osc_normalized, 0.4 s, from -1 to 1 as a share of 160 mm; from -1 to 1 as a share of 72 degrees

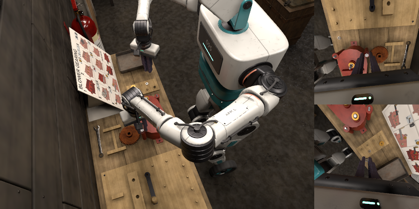R 357 -202 948, 0 0 -100, 75 -67 0, 12. L 468 101 915, 0 0 -100, 99 10 0, 21. Base. Camera 459 559 1824, -8 -52 -85, -96 27 -7

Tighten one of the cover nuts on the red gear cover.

[0.000, 0.000, 0.000, 0.000, 0.000, 0.000, 1.00, 0.000, 0.000, 0.000, 0.000, 0.000, 0.000, 1.00, 0.000, 0.000, 0.000]
